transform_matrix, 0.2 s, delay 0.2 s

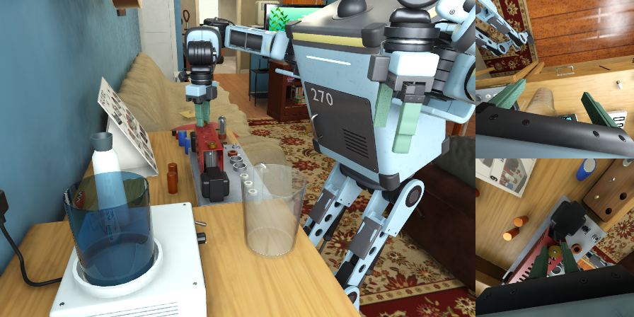R 409 -254 184, 0 0 -100, -80 -61 0, 25. L 326 364 332, 1 0 -100, 57 82 0, 110. Base. Camera 757 692 496, -41 -82 -40, -90 44 1
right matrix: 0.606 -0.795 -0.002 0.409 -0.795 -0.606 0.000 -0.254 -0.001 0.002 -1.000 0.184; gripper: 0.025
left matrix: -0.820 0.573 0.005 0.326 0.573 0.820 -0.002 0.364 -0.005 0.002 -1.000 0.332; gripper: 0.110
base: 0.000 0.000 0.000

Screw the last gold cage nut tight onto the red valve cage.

right matrix: -0.102 -0.995 -0.005 0.410 -0.995 0.102 0.001 -0.254 0.000 0.005 -1.000 0.185; gripper: 0.015
left matrix: -0.820 0.573 0.005 0.327 0.573 0.820 -0.002 0.364 -0.005 0.001 -1.000 0.332
